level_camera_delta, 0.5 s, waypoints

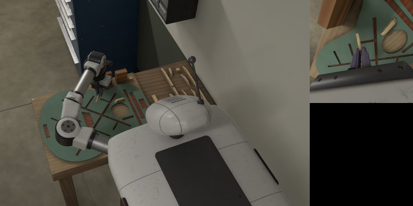R -169 1344 1106, 0 100 0, 95 0 -33, 6. Base. Camera 1404, 6 78 62, 100 -7 0

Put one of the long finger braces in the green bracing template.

R449525481500506500494 B500500500
